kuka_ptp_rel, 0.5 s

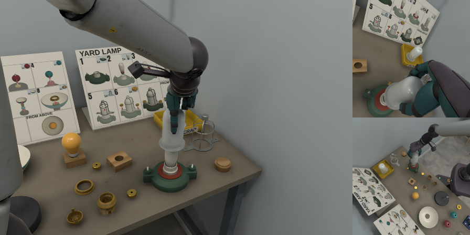R joints 3 14 -9 106 43 39 -70, 532 -3 202, 0 0 -100, 87 50 0, 51, tips 15 9 125, 25 76 125, 6 76 125, -10 43 56, -22 42 51. Torso joints 586. Camera 6 -278 558, 77 39 -50, 48 -87 6

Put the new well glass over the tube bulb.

PTP_REL {A1 1.23, A2 2.20, A3 1.36, A4 1.84, A5 3.65, A6 -2.98, A7 -4.53}
GRIP(36.6)
